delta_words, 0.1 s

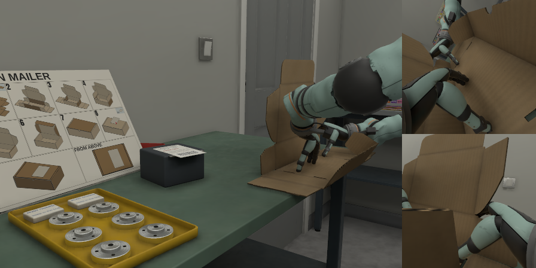R 341 233 1144, -77 54 -34, -63 -60 48, 81, tips 14 -10 103, 18 91 103, 3 90 105. L 284 264 1000, -13 98 12, -58 2 -81, 81, tips 13 11 102, 18 -89 104, 3 -91 105. Base. Camera 276, 0 18 98, 100 0 0

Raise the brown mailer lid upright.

R left 1 down 12 near 1 tipright 1t499499500i501497501m500501500 L down 8 tipright 1 close 8t499493501i500505501m501502501 B500500500
